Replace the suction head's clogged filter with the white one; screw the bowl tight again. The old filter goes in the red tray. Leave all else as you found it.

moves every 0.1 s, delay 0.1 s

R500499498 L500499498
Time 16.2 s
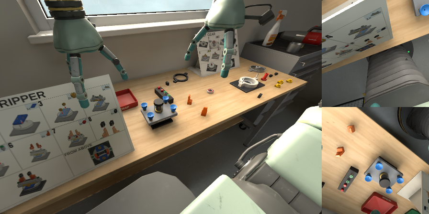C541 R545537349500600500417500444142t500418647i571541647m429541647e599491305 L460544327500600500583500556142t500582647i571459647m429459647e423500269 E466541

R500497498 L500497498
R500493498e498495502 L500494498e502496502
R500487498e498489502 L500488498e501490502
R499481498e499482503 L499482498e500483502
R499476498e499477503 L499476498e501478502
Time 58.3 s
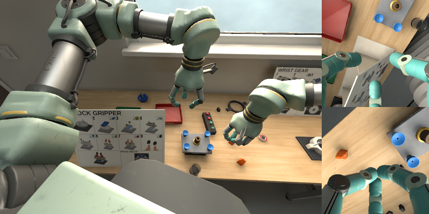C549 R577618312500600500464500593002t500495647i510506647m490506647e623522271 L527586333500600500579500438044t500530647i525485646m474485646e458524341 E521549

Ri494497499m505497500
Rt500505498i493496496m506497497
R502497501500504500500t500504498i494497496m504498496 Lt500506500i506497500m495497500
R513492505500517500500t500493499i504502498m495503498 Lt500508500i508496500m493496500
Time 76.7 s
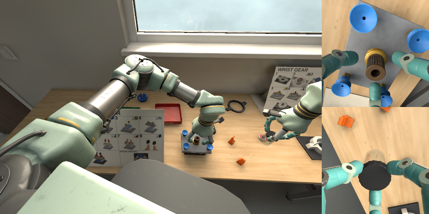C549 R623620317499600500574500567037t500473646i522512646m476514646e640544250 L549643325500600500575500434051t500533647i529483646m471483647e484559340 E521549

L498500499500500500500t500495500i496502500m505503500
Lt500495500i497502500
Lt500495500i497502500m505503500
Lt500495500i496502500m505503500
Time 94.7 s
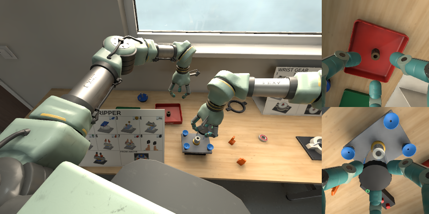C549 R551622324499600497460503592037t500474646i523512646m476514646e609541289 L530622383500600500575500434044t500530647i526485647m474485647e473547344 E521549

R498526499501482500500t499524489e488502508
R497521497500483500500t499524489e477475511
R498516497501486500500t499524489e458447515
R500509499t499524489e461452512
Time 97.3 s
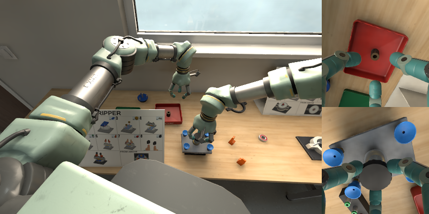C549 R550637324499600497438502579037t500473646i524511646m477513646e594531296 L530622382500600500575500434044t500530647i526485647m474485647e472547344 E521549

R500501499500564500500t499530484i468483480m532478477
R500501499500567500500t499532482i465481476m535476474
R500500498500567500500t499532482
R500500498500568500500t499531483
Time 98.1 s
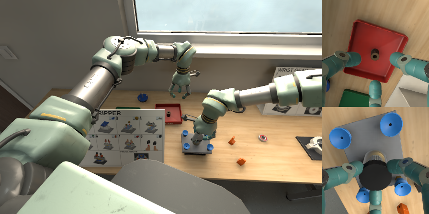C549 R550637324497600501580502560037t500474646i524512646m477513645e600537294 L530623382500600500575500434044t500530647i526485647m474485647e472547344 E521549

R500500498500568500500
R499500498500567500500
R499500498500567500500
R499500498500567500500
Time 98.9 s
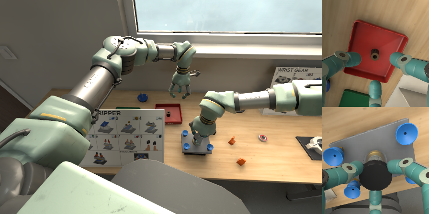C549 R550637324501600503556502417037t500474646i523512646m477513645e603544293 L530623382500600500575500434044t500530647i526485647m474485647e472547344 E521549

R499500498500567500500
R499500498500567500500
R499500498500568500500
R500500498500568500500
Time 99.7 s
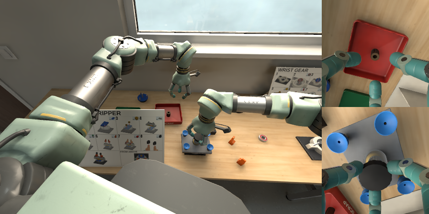C549 R550637324503600499414502449037t500474646i523512646m477513645e606557291 L530623382500600500575500434044t500530647i526485647m474485647e472547344 E521549

R500500498500567500500t499531483m534477476
R500500498499567500500
R500499498500568500500
R500499498500563500500
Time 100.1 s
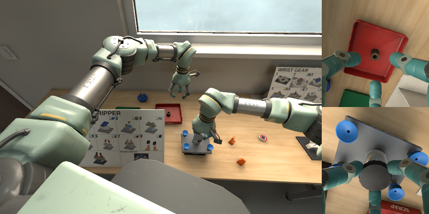C549 R550637324501600497404502527037t500474646i523512646m476513645e607563290 L530623382500600500575500434044t500530647i526485647m474485647e472547344 E521549

R500499498500554500500
R499500499500545500500t499532483m534478477e498537491
R500500499499539500500e493555486
R500500498499527500500t499531483e492550487
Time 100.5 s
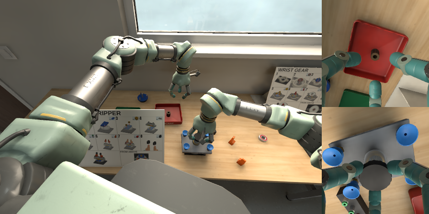C549 R550637324499600497440502580037t500474646i523512646m476513645e609571287 L530623382500600500575500434044t500530647i526485647m474485647e472547344 E521549

Rt499531483i465481476m535478476
hold
Rt499531483m534477477
hold
Rt499524488i472484483m527482484
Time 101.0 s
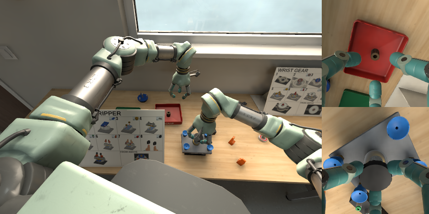C549 R550638324499600497455502589037t500474646i523513646m477513645e607583284 L530623382500600500575500434044t500530647i526485647m474485647e472547344 E521549

R500499498500499500500t500509497i490494496m510493496
R500499498500498500500t500499500i501500500m500500501
R500499498502497499500t500498500i502501500m499501500
R500499499503492499500t500497500i502501500m498501500
R500499499503474499500t500496500i503501500m497501500
R500499499502454500500t500495500i504502500m496502500
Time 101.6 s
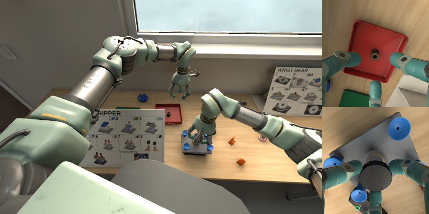C549 R550638324499600499452501588043t500471646i525514646m474515646e607583284 L530623382500600500575500434044t500530647i526485647m474485647e472547344 E521549

R500498499501439500500i504502500m497502500
R499498499500434500500i502502500
R499498499500433500500
R499499499500433500500
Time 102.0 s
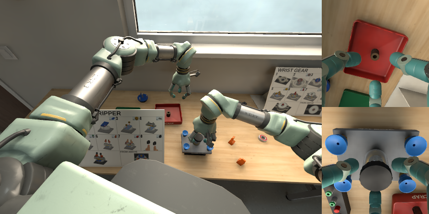C549 R550638324500600500414500552051t500467646i529516646m471517646e609577285 L530623382500600500575500434044t500530647i526485647m474485647e472547344 E521549

R500498499500433500500
R500498499500434500500
R500498499500434500500
R499499499500434500500
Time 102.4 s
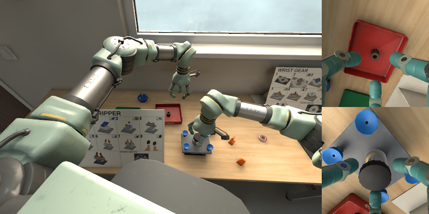C549 R550638324500600500407500464052t500467646i529517646m470517646e609569288 L530623382500600500575500434044t500530647i526485647m474485647e472547344 E521549

R500499498500433500500
R500499498500433500500
R500498499500433500500
R499498499500434500500
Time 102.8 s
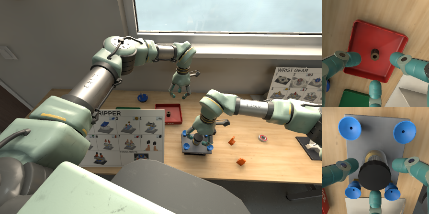C549 R550638324500600500461500408052t500467646i529517646m470517646e608562289 L530623382500600500575500434044t500530647i526485647m474485647e472547344 E521549

R499498499500434501500
R499499498500434501500
R500499499500433500500
R500499499500433500500
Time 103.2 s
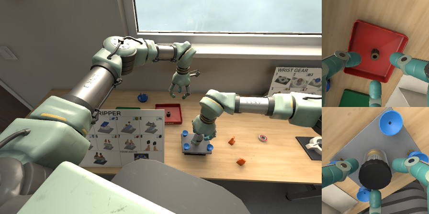C549 R550638324500600500540500408052t500467646i529517646m470517646e607555291 L530623382500600500575500434044t500530647i526485647m474485647e472547344 E521549

R500498499501433500500
R500498498500434500500
R500498498500434500500
R500499499500434500500
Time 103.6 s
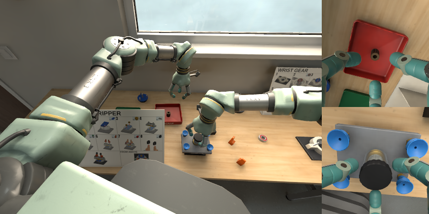C549 R550638324500600500594500466052t500467646i529517646m470517646e605549292 L530623382500600500575500434044t500530647i526485647m474485647e472547344 E521549

R500499499500433500500
R500499499500433500500
R499498499500433500500
R500499499500434500500
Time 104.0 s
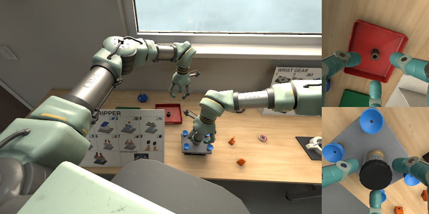C549 R550638324501600500590500544052t500467646i529517646m470517646e603544293 L530623382500600500575500434044t500530647i526485647m474485647e472547344 E521549

R500499499500434500500
R500499498500433500500
R500498498500433500500
R499498498500433500500
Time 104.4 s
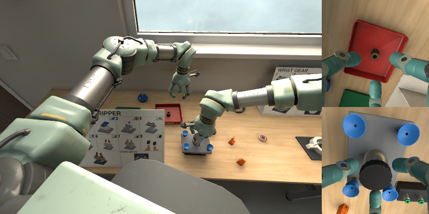C549 R550638324500600500531500595052t500467646i529517646m470517646e601540294 L530623382500600500575500434044t500530647i526485647m474485647e472547344 E521549

R500499499500434500500
R500499499500437500500
R500499499500456500500
R500498499500477500500
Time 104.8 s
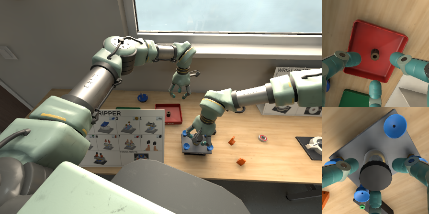C549 R550638324500600500453500588052t500467646i529517646m470517646e598537295 L530623382500600500575500434044t500530647i526485647m474485647e472547344 E521549

hold
R500499498
hold
Rt500503500i497498500m503498500
R500499498500501500500t500504500i496498500
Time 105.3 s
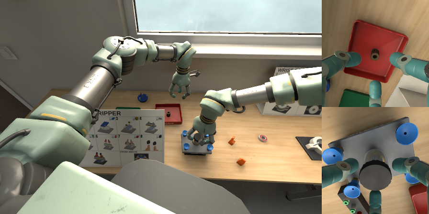C549 R550638324500600500436500577051t500467646i529517646m470517646e598536295 L530623382500600500575500434044t500530647i526485647m474485647e472547344 E521549

Rm504498500
R500499499500502500500t500504500i496498500m503498500
Rt500504500i496498500m503498500
R500499499500502500500i496498500m504498500
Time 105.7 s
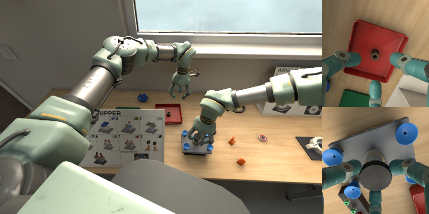C549 R550638324500600500437500578042t500471646i525515646m474515646e598536295 L530623382500600500575500434044t500530647i526485647m474485647e472547344 E521549

R500499499500506500500t500504499i494496498m506497498
R500499499500525500500t500516493i479488489m521488490
R500499499500546500500t500527486i467481478m533481479
R500499498500561500500t500530484i463480474m535478475
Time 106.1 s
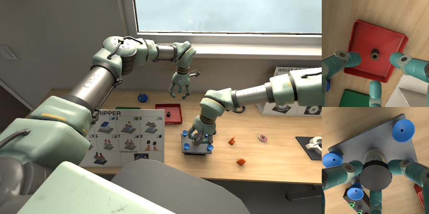C549 R550638324500600500451500587038t500473646i524513646m477514646e598536295 L530623382500600500575500434044t500530647i526485647m474485647e472547344 E521549

R500498498500566500500
R500498498500567500500
R500498498500567500500
R500498498500567500500t500528485
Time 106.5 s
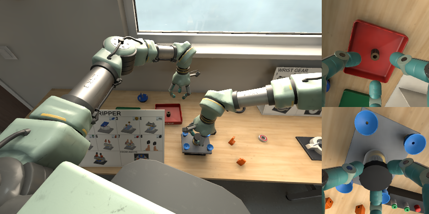C549 R550638324500600500527500596037t500474645i523512646m477514645e600540294 L530623382500600500575500434044t500530647i526485647m474485647e472547343 E521549

R500498498500567500500
R500498498500567500500
R500498498500567500500
R500498498500567500500
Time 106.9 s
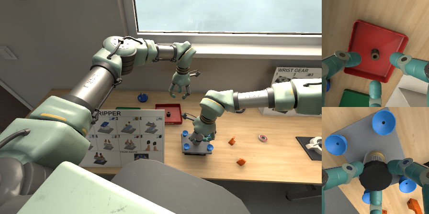C549 R550638324500600500588500547037t500474645i523512646m477514645e603544293 L530623382500600500575500434044t500530647i526485647m474485647e472547343 E521549

R500498498500567500500i463482475
R500498498500567499500
R500498498500567500500
R500498498500567500500
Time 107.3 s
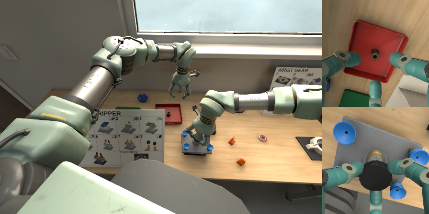C549 R550638324500600500595500468037t500474645i523513646m477514645e605549292 L530623382500600500575500434044t500530647i526485647m474485647e472547343 E521549

R500498497500567500500
R500498497500566500500
R499498497500566500500
R499498497500567500500
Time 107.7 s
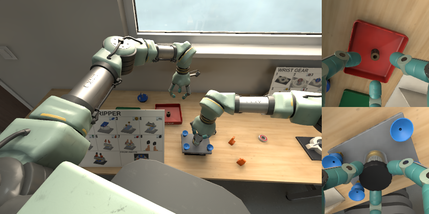C549 R550638324500600500543500410037t500474645i523512646m477514645e607554291 L530623382500600500575500434044t500530647i526485647m474485647e472547343 E521549

R499498498500567500500
R499498498500567500500
R499498498500567500500
R499498498500567500500
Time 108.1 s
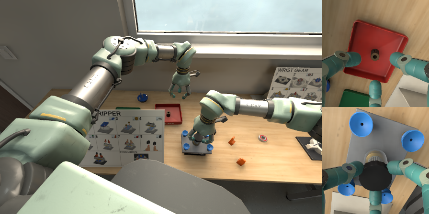C549 R550638324500600500464500407037t500474645i523513646m477514646e608561289 L530623382500600500575500434044t500530647i526485647m474485647e472547343 E521549

R499498498500567500500
R499498498500566500500
R499498498500567500500i463483475m534478476
R499498498500567500500
